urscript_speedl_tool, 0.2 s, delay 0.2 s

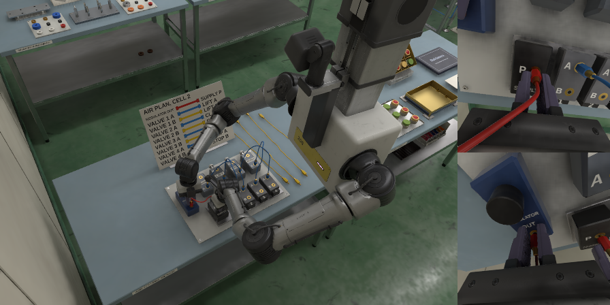R -100 1350 902, 6 98 -20, 95 0 30, 14. L 29 1349 877, -12 97 19, 84 0 54, 14. Base. Camera 1422, 3 76 65, 100 -4 0

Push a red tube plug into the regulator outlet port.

speedl(in_tool([-0.001, -0.001, 0.013, 0.00, 0.15, 0.01]), a=5) # right
rq_move(243) # right
speedl(in_tool([0.002, 0.000, 0.017, -0.02, -0.16, 0.00]), a=5) # left
rq_move(243) # left
set_base([0.000, 0.000, 0.00])
